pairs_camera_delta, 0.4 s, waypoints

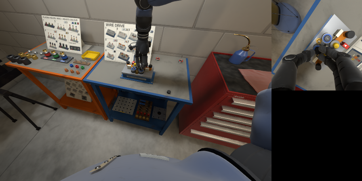R 39 -171 669, 0 64 77, -34 -72 60, 9, tips 0 -17 176, 15 15 178, -15 15 178. Base. Camera 535, 0 -63 -77

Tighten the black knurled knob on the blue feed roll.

position x=+2 y=-2 z=+0 rotation rx=-0.2 ry=-26.6 rz=-32.2 grip=+1 thumb thumb_x=+0 thumb_y=-1 thumb_z=+0 index index_x=+0 index_y=+0 index_z=+0 middle middle_x=+0 middle_y=+1 middle_z=+0 | base forward=+0 left=+0 turn_left=+0.0
